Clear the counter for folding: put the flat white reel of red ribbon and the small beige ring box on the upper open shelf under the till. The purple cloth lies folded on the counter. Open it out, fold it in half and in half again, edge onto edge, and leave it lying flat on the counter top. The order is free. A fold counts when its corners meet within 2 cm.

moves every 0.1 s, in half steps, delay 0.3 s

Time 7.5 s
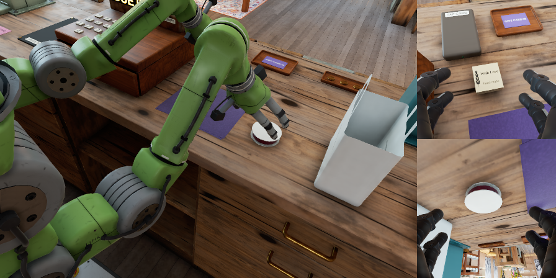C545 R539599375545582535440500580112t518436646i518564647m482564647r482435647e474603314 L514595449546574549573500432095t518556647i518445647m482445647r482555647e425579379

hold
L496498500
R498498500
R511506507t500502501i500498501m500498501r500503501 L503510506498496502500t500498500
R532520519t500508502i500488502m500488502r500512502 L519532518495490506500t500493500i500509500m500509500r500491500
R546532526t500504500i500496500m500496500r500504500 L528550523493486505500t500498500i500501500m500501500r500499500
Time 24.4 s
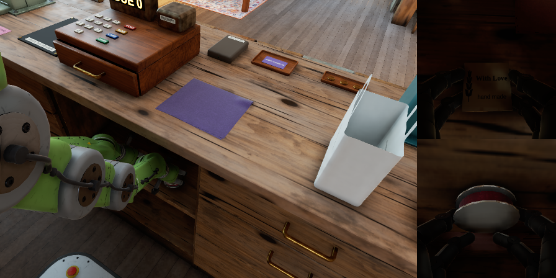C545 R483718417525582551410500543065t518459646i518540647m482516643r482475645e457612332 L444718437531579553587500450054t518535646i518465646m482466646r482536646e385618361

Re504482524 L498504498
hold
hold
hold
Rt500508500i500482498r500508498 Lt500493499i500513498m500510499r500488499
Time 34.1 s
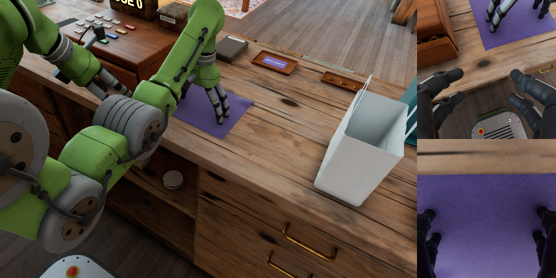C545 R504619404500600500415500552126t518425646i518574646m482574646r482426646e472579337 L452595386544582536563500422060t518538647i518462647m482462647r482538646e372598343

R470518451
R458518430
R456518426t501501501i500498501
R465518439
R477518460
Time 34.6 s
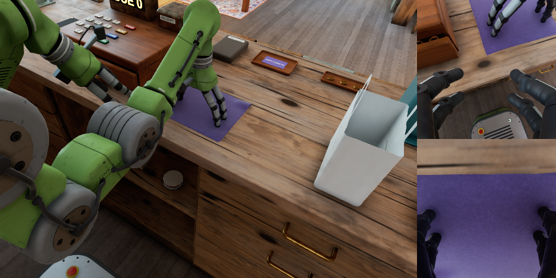C545 R501620398501600502415500552126t518426646i518575646m482575646r482426646e468582329 L452596387544582536563500422060t518538647i518462647m482462647r482538646e373598343

R490518481 L502500502
Ri500497501m500498501
Rt501502501r500500501
hold
R499514492500498500500t500506500i500494501m500494500r500505500 L504502498t500498500i500503500m500503500r500497500
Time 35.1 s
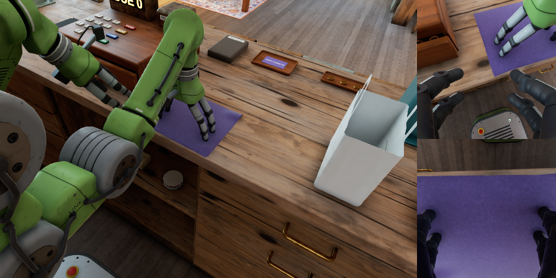C545 R494619387501600501415500552126t518426646i518575646m482575646r482426646e464583321 L452595386544582536563500422060t518538647i518462647m482462647r482538646e373598343

R499506490502496498500t500505502i500491503m500492503r500508502 L512506501498500502500t500494499i500509499m500509499r500491499
R499496488506496497500t500510503i500484505m500485505r500515504 L518508502498498504500t500499500i500502500m500502500r500498500
R497486488508496495500t500514504i500477506m500479505r500520505 L522508502498496504500t500495499i500507499m500507499r500493499
R499484486508496495500i500481504r500516503 L522508502496498504500t500500501i500499500m500499500r500501500
R503484486508496495500t500507501i500487501m500490501r500510501 L522508502496498504500
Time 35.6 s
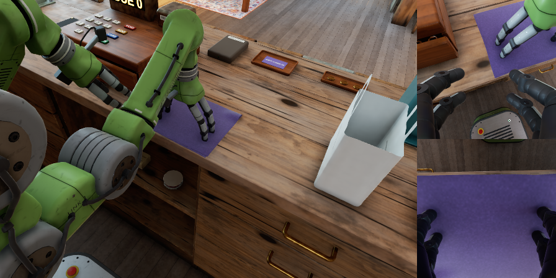C545 R494619387502600503414500550126t518428647i518572647m482570647r482431648e463584319 L453597387543583536563500423052t518534646i518467646m482467646r482533646e375597344

R507488485508494495500t500502499i500497499m500498499r500502499 L522510502496496504500t500500501i500499501m500499501r500501501
R510494483508494497500t500493496i500513495m500512495r500487495 L522510502498498504500t500499500
R512496481508496497500t500498496i500509495m500508495r500492495 L522510502498498504500t500497499i500502500m500502500r500498500
R512496481508496497500t500505498i500500497m500500497r500500497 L522512502496496504500t500493498i500509498m500509498r500492498
R512496481508496497500t500513500i500492499m500493499r500508499 L522510502496496504500t500499500i500502500m500502500r500498500
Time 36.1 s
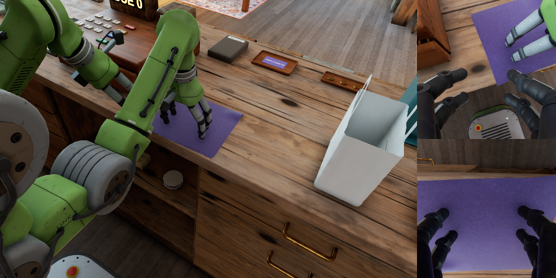C545 R496616383506599511411500546093t518442650i518551651m482551651r482448651e461587313 L460599388539586534566500425051t518533647i518467647m482467647r482533646e381595346

R510496483508496495500t500509500i500489500m500490500r500511500 L522510502498498504500t500496499i500506499m500506499r500494499
R510496481507496495500t500510500i500489500m500489500r500511500 L520510502498498502500t500500501i500499501m500499501r500500501
R510496481506496497500i500490500m500490500r500510500 L520510502496498502500t500497500i500504500m500504500r500496500
R512494483508496497500t500505500i500490500m500489500r500511500 L520512504496498504500t500500501i500500501m500499501r500500501
R512496483508496497500t500505500i500495500m500496500r500504500 L520512504496498504500t500498500i500504500m500504500r500496500
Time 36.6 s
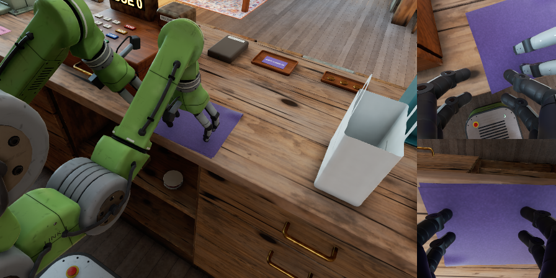C545 R499615379509598520410500543083t518450647i518549647m482550647r482450647e460591307 L466603389534589532568501426040t518528646i518473646m482473646r482527646e387593348

R512496481508496495500t500506500i500495500m500495500r500505500 L518514502498498502500t500500501i500499500m500499500r500501500
R510496481508496495500t500508500i500495500m500495500r500505500 L512516501
R510494483508494497500t500511500i500495500m500490500r500511500 L506518499500500500500
R510496481506494497500t500507500i500495500m500495500r500505500 L504520498t500500499
R507500485506496497500t500505500i500495500m500494500r500506500 L504520500
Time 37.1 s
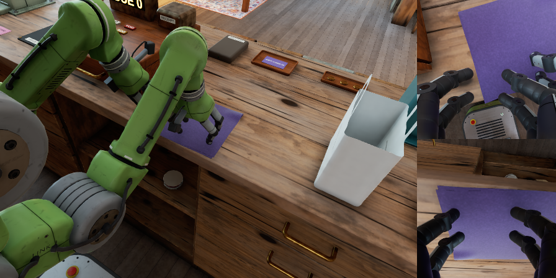C545 R503614374512595528408500539063t518460647i518538647m482539647r482461647e458595302 L472607390531590530569500428037t518527647i518474646m482475646r482526646e391592349

R505506488t500505500i500495500m500494500r500505500 L504520500
R503514492502500498500i500495500 L506520499
R500520496t500504499i500495499m500495499r500505499 L506520499
R498522500t500501500i500497500m500499500r500501500 L504520498
R498518500 L502518500
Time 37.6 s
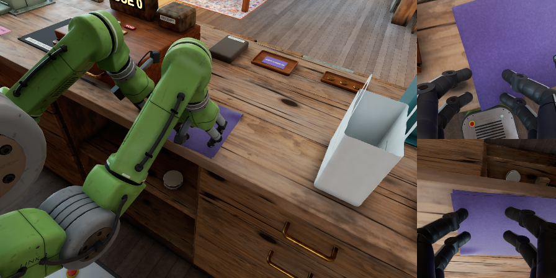C545 R505614371513593533407500536044t518471647i518531647m482529647r482471647e457598299 L474612390531591529569500428038t518527646i518473646m482473646r482527646e391594349

R498514498m500501500r500499500 L500512500
L500504500
hold
hold
R498506498 L500496500
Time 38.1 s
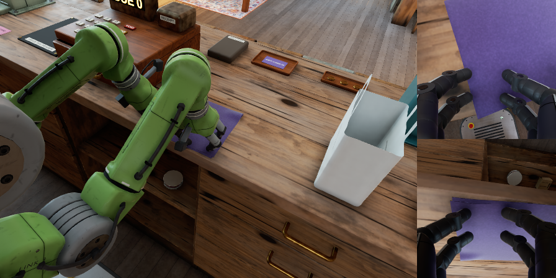C545 R505617371514593534407500536038t518473647i518527646m482527647r482473647e456600298 L475617390531590529569500428038t518527646i518473646m482473646r482527646e391596349

R498500498 L500492498500498500500
R500498498502498502500t501500500 L503494492498492500500
R502496498 L505496484498486498500
R506498497502500500500 L508498483500490498500
R508500495 L505502484500496500500e506504497
R505504494e498498496 L503504490e504506498
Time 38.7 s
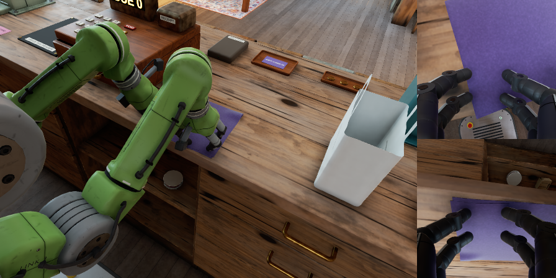C545 R506617371512593534406499535038t519473647i518527647m482527647r482473647e457599298 L475616389530591530572499431038t518527646i518473646m482473646r482527646e392595349

R500506498 L500506496e500504500
Rt499498500 Le498502500
hold
hold
hold
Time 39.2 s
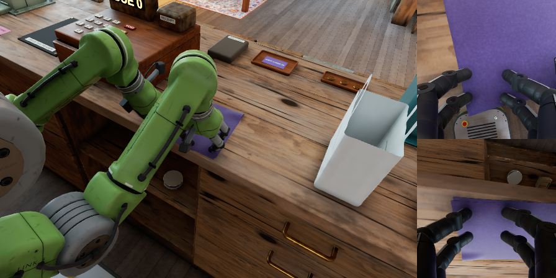C545 R507617370512593535407499535038t519474646i518527647m482527647r482473647e457599298 L477617387529591531574499433038t518527646i518473646m482473646r482527646e393595348

Lm500499501
hold
Rt501499501 L498504498r500500501
hold
Rt501498501 L498506500
hold
Lm500498501
hold
Ri500499500
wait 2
Lr500501499
Rt500497501i500499499 L500506498502500502500
L500506498504500504500
L498506498502500502500m500497501
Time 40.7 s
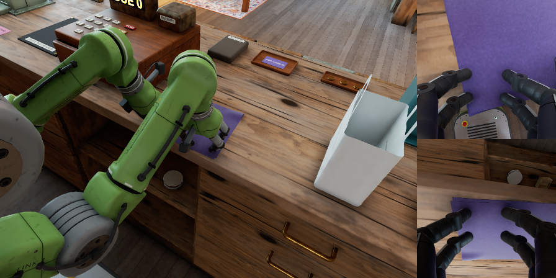C545 R507617370512593535406499535038t519473646i518527647m482527647r482473647e457599298 L477617387529591531574499433038t518527646i518473646m482473646r482527647e393595348

Lr500500501
R500506500
Ri500500501
Lr500501501
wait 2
R498506500t500501500i500498500m500498500r500502500 L500506500i500501500m500501500r500499500
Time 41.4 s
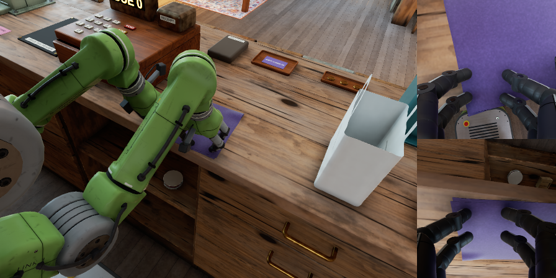C545 R507617370513593535407499536038t518473647i518527647m482527647r482473647e457599298 L477617386528591532574501433038t518527646i518473646m482473647r482527646e394595348

R496506500t500505499i500493498m500492498r500508498 Lt500496500i500506499m500507499r500494499
R494506501t500509498i500488497m500487497r500513497 L502506498t500493498i500511497m500512497r500489497
R494506503t500510497i500486496m500487496r500513496 L504504496t500491498i500513497m500515496r500487497
R494504503t500508498i500488497m500490497r500510497 L504504496i500509498
R494502503t500506499i500492498m500493498r500507498 L502502498t500494499i500507498m500508498r500491498
R492502501t500505499i500495499m500495499r500505499 L500500498t500503502i500496503m500495503r500504503
R492502501t500504500i500496500m500496500r500504500 L500500496t500500502i500497503m500496503r500502503
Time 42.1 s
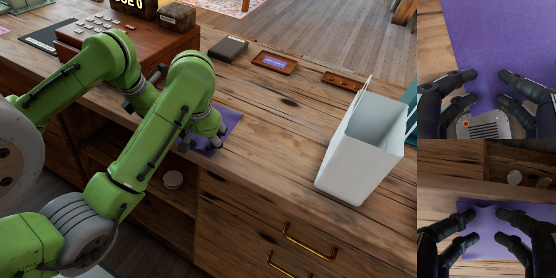C545 R506618370512593535407499535017t518482644i518515643m482515643r482485643e457599298 L478617386527591532574501433019t518519644i518484644m482484644r482517644e394595348

R492502503t500504500i500496500m500497500r500503500 L502500496t500500502i500499503m500499503r500501503
R492502503t500504500i500496500m500497500r500503500 L504502496t500497501i500503501r500499502
R492504503t500505499i500495499m500497499r500503499 L504502496t500496500i500504500m500502501r500498501
Rm500496499r500504499 L504504496t500495500i500504500m500504501r500498501
R494506503t501505499i500495498 L504504496t500495500i500505500r500497501
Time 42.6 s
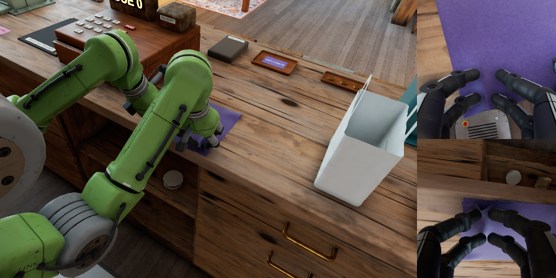C545 R505618371513593535407499536006t518487644i518509643m482508642r482492642e456599298 L479617385527591532574501433017t518518646i518484646m482485646r482514645e395595348

R492506503 L504504496t500496500i500505500m500505500r500497501
Ri500495499m500496499r500504499 L504506496t500495500i500505500m500506500r500496500
R496504502t500503500i500494499 Lt500495500i500505500r500495500
L500506498t500495500i500505500m500501499r500495500
Ri500494498m500495498r500505498 Lt500495500i500505500m500501499r500494500
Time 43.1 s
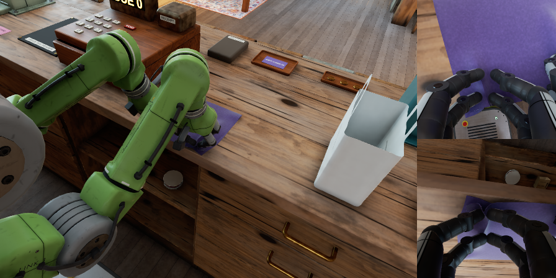C545 R504618372513593535406499535001t518491643i518508643m482507643r482493643e456600298 L480617384527591532574501433004t518511646i518491647m482487647r482510647e396594348

Rt500504499 L500506500t500495500i500506499m500501499r500493499
Lt500494499i500506499r500498499
Ri500493498 Lt500495498i500507497m500506498r500494498
Lt500492496i500513494m500512496r500489495
Lt500489494i500518491m500517494r500484493
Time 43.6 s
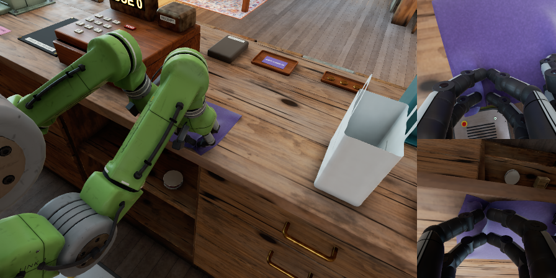C545 R504618372512593535407499535000t518491644i518507644m482506643r482494643e456599298 L481617384528591532574501433000t518506648i518494648m482486647r482506647e396594348

Rt501505499 Lt500488494i500518491m500516494r500485493
Rm500494499
Ri500493497r500506498 Lm500514494
Rm500494498
Rt500505498i500492497r500507498
Rm500494497
hold
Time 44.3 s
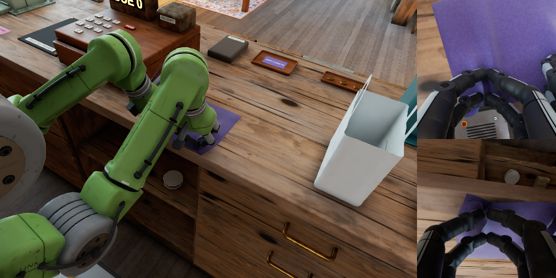C545 R504618372512593535406499535000t518492644i518507644m482506644r482494644e456599298 L481617384528591532574501433000t518505647i518494648m482489646r482505647e396594348

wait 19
R498498500 L498496500
R498488500 L498488502
R500478502502502498500 L500476504500502498500
R500470504504502496500t500506498m500493497 L500468504502502496500
R501462506506502497500r500507497 L502462504504502496500
R503458506506504497500i500492497 L503460506505502494500
R503460508506504497500 L503462508505502494500
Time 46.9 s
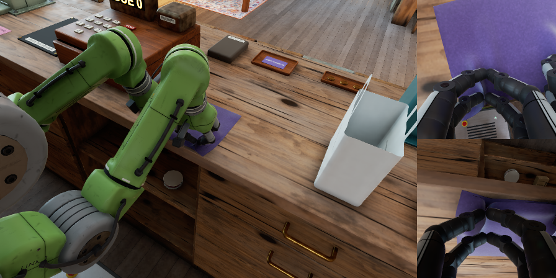C545 R504615373513593536407499536000t518491645i518507644m482506644r482494644e457598299 L481613385528590532574500433000t518505647i518494648m482489646r482505647e397593348

R503468508506504497500r500508497 L501466508507502495500
R502480504504502498500i500491496 L500480504
hold
Rm500492497
hold
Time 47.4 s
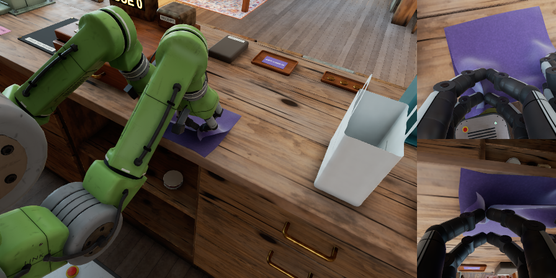C545 R506605375517590540408500539000t518492645i518507645m482506644r482494644e458596301 L482604387533588535573500431000t518505647i518494648m482489646r482505647e398590348

hold
Rt500506498
hold
L496498498
Rt500507497
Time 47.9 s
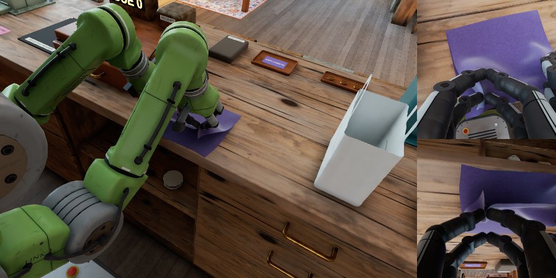C545 R506605375517590540408500539000t518492645i518507644m482506644r482494644e458596301 L482604387533587536573500431000t518505647i518494648m482489646r482505647e398590348

Ri500491496
hold
hold
hold
hold
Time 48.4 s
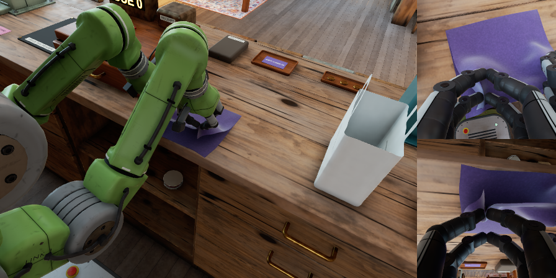C545 R506605375517590540408500539000t518492645i518507644m482506644r482494644e458596301 L482604387533587536573501431000t518505647i518494648m482489646r482505647e398590348

hold
hold
hold
hold
hold
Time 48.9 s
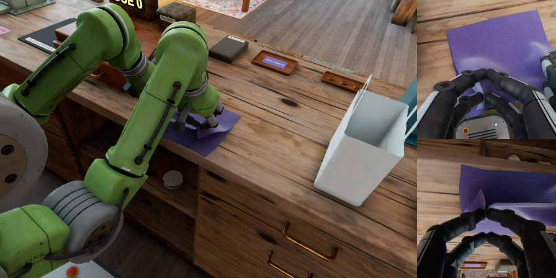C545 R506605375517590540408500539000t518492645i518507644m482506644r482494644e458596301 L482604387533587536573501431000t518505647i518494648m482489646r482505647e398590348

hold
hold
hold
hold
hold
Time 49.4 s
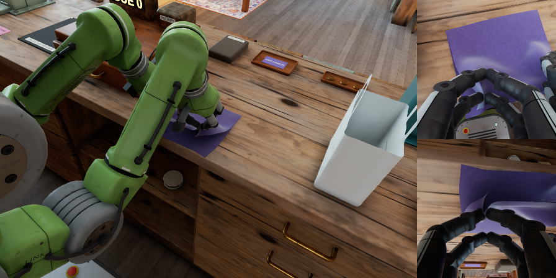C545 R506605375517590540408500539000t518492645i518507644m482506644r482494644e458596301 L482604387533587536573501431000t518505647i518494648m482489646r482505647e398590348

hold
hold
hold
hold
hold
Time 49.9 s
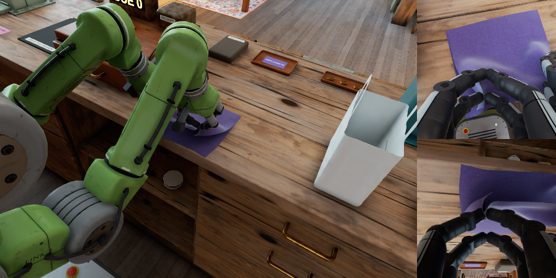C545 R506605375517590540408500539000t518492645i518507644m482506644r482494644e458596301 L482604387533587536573501431000t518505647i518494648m482489646r482505647e398590348

hold
hold
hold
hold
hold
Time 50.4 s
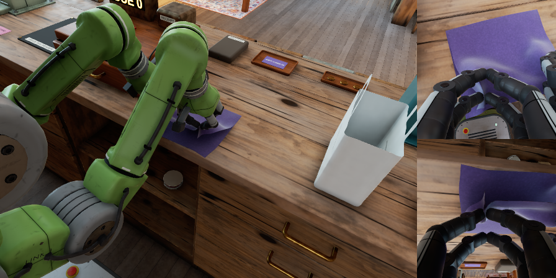C545 R506605375517590540408500539000t518492645i518507644m482506644r482494644e458596301 L482604387533587536573501431000t518505647i518494648m482489646r482505647e398590348

hold
hold
hold
hold
hold
